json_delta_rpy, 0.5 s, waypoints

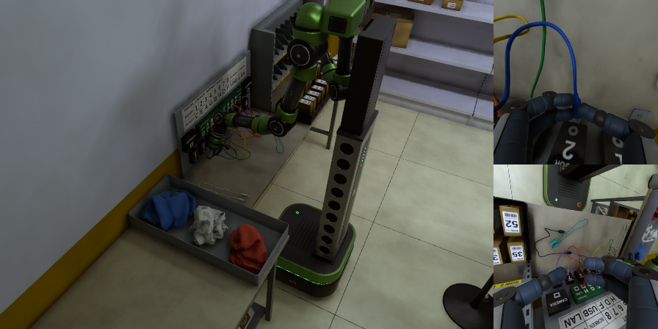R 299 -322 367, 10 46 -88, -24 87 43, 22, tips 0 -20 130, 12 18 131, -12 19 130. L 529 208 84, 18 -19 -96, 3 98 -19, 3, tips 0 11 127, 12 -11 130, -12 -8 131. Base. Camera -401 1574 1490, 36 -65 -67, -88 -48 1

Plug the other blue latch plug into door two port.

{"right": {"position": {"x": -0.1, "y": 0.0, "z": 0.0}, "thumb": {"thumb_x": 0.0, "thumb_y": -0.2, "thumb_z": 0.1}, "index": {"index_x": 0.0, "index_y": 0.3, "index_z": 0.1}, "middle": {"middle_x": 0.0, "middle_y": 0.1, "middle_z": 0.1}}, "left": {"position": {"x": 29.1, "y": -3.8, "z": -11.5}, "rotation": {"roll": 2.3, "pitch": 2.5, "yaw": -4.0}, "grip": 0.00, "thumb": {"thumb_x": 0.0, "thumb_y": -4.0, "thumb_z": -1.0}, "index": {"index_x": 0.0, "index_y": 8.0, "index_z": -5.0}, "middle": {"middle_x": 0.0, "middle_y": 6.0, "middle_z": -4.0}}, "base": {"forward": 0.0, "left": -0.2, "turn_left": 0.0}}
